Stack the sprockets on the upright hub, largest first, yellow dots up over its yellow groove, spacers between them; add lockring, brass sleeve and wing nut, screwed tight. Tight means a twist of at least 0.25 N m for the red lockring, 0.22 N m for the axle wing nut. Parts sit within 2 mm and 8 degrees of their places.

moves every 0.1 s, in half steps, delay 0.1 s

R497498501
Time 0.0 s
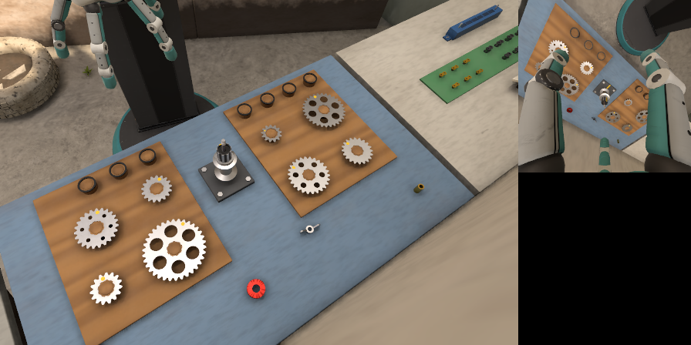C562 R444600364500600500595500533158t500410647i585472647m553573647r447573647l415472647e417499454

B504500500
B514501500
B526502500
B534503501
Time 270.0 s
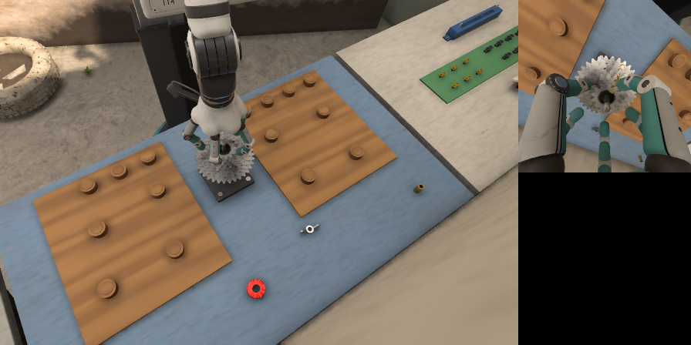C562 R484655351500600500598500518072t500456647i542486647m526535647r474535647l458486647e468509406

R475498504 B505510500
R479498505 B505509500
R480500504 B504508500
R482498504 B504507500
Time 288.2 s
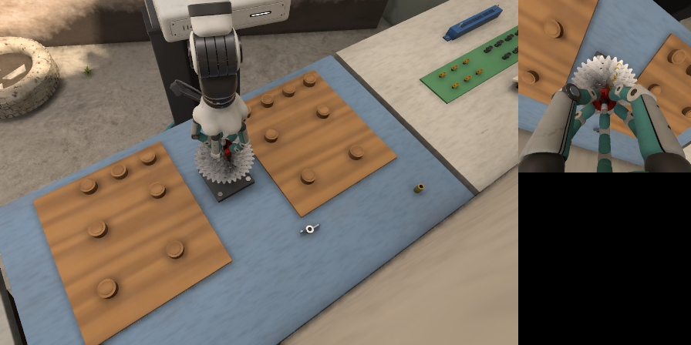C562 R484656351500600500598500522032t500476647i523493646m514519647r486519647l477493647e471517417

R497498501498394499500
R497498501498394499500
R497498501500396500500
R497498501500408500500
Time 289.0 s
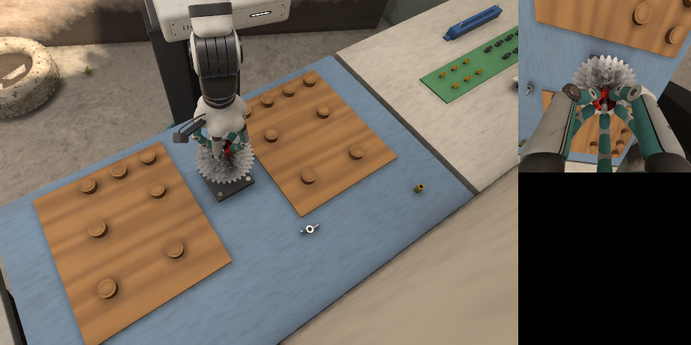C562 R484657351500600500514500599032t500476647i523493646m514519647r486519647l477493647e471517417

hold
R497504501
R497510501500506500500
R497508501500542500500
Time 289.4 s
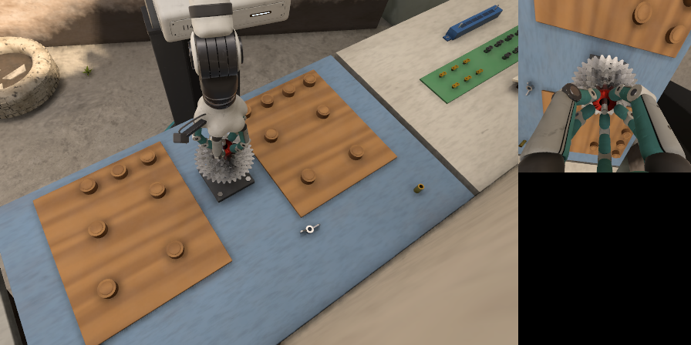C562 R484657351500600500515500599032t500476647i523493646m514519647r486519647l477493647e471517417

R499502502500582500500
R497502501500602500500l500499500
R497502501500606500500
R497502501500606500500r499500500
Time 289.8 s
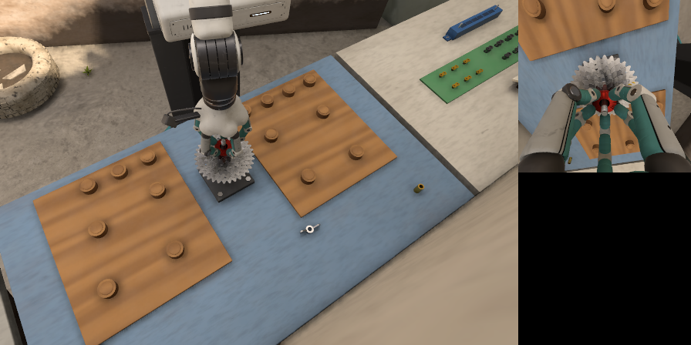C562 R484658351500600500566500575032t500476647i523493646m514519647r487520647l477494647e471518416

R497502501500606500500l500498500
R497502501500608500500
R497502501500608500500r499499500
R497502501500606500500
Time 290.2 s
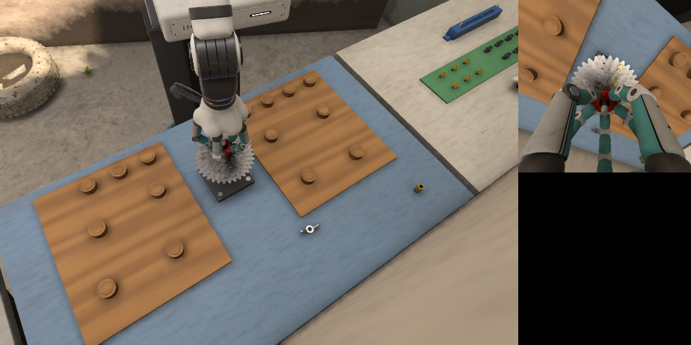C562 R484658351500600500600500506032t500476647i523493646m514519647r486520646l477493646e471518416

R497502501500606500500
R497502501500606500500i499500501r499499500
R497502501500606500500
R497502501500606500500
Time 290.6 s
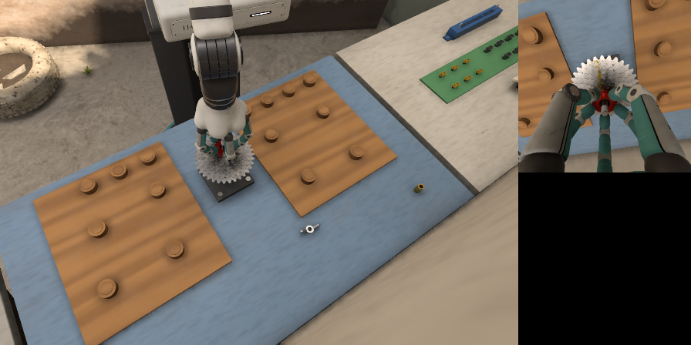C562 R484658351500600500576500435032t500476647i523492647m514519647r486520646l477492646e471518416

R497502501500606500500r499499500
R497502501500606500500
R497502501500608500500
R497502501500608500500t500501500i500501500
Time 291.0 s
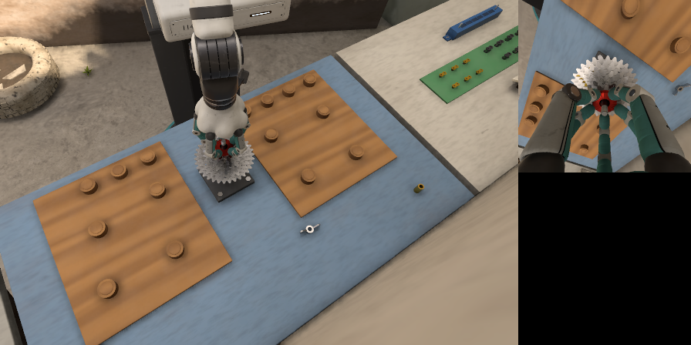C562 R485658351500600500509500400032t500476647i522492647m514519647r486519646l477492646e471518416

R497502503500606500500i500501499
R497502503500606500500
R497502501500606500500
R497502501500606500500m499500500
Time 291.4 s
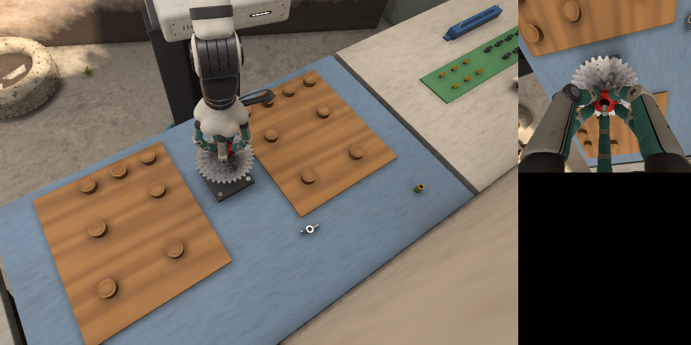C562 R484658351500600500437500422032t500476647i523492647m515519647r486519646l477492646e471518416

R497502503500606500500
R497502503500608500500l501500501
R497502501500608500500t500500499i500502500m498501500
R497502501500606500500
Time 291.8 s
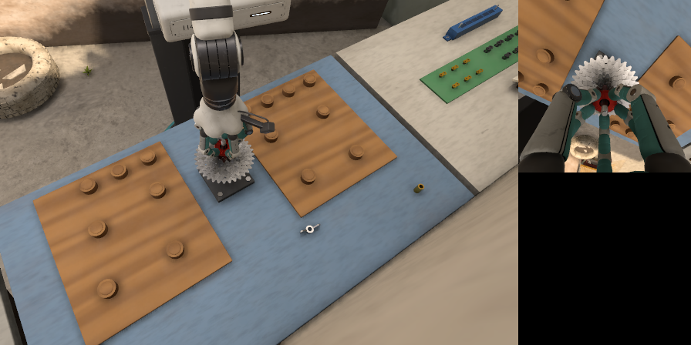C562 R484658351500600500401500489032t500476647i523492646m514519647r486519646l477492647e471518416

R497502501498606499500r500500501
R497502503498606499500l500501500
R497502503500606500500t500500501
R499502502500606500500m500499500l501500499
